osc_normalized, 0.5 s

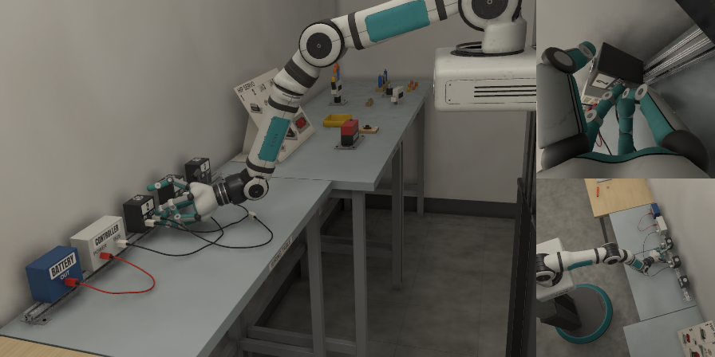R 836 63 55, 89 40 -22, -36 32 -88, 58, tips 0 -74 147, -9 3 131, 5 15 150, 13 -17 93, -4 -8 146. Base. Camera 178 1300 610, 27 -91 -33, -96 -26 -7

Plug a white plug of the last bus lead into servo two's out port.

[-0.018, 0.000, 0.003, 0.000, 0.000, 0.000, 0.46, 0.000, 0.000, 0.000, -0.056, 0.000, -0.042, 0.000, 0.000, 0.000, 0.000, 0.000, 0.000, 0.000, 0.000, 0.000, 0.002, 0.000, 0.000]
